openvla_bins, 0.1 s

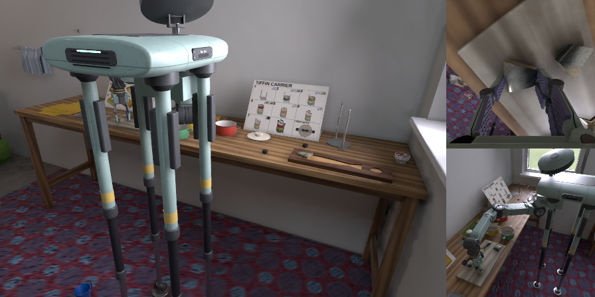R -599 -184 1663, -2 92 40, 83 -21 52, 53. Base. Camera 548, 2 -92 -40

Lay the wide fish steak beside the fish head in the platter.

128 124 126 128 128 128 104 128 128 128
